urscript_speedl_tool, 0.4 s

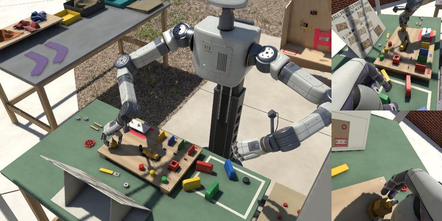R -292 1095 1035, -1 100 1, -100 -1 -7, 40, tips 15 19 124, 24 74 125, 6 75 125, -10 41 60, -22 39 55. L 277 913 811, -5 87 49, 99 0 10, 14, tips 15 -26 125, 15 -67 126, 7 -43 74, -10 -40 66, -21 -39 59. Base. Camera 2013, -2 65 76, 100 3 0

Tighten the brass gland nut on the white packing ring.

speedl(in_tool([0.000, -0.002, -0.001, 0.00, 0.01, -1.98]), a=5) # right
rq_move(147) # right
set_thumb([0.000, 0.000, 0.000]) # right
set_index([-0.002, 0.002, 0.000]) # right
set_middle([0.000, 0.000, 0.000]) # right
set_ring([0.000, -0.004, 0.008]) # right
set_little([0.000, 0.002, 0.006]) # right
speedl(in_tool([0.000, 0.000, 0.000, 0.00, 0.00, 0.00]), a=5) # left
rq_move(219) # left
set_thumb([0.000, 0.000, 0.000]) # left
set_index([0.000, 0.000, 0.000]) # left
set_middle([0.000, 0.000, 0.000]) # left
set_ring([0.000, 0.000, 0.000]) # left
set_little([0.000, 0.000, 0.000]) # left
set_base([0.000, 0.000, 0.000])
